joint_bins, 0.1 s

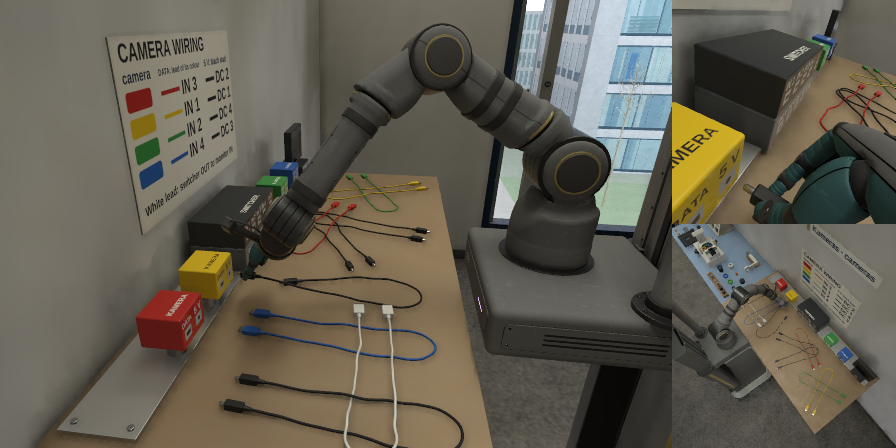R joints -4 48 18 95 100 -57 -6, 576 27 67, 50 0 -87, 1 -100 0, 2, tips 15 28 104, 14 46 105, 5 38 52. Torso joints 590. Base. Camera 315 737 495, 13 -90 -41, -99 -14 1

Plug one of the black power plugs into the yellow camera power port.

127 130 128 125 127 126 123 1 128 128 128 128 128 128 128 128 128 128 128 128 128
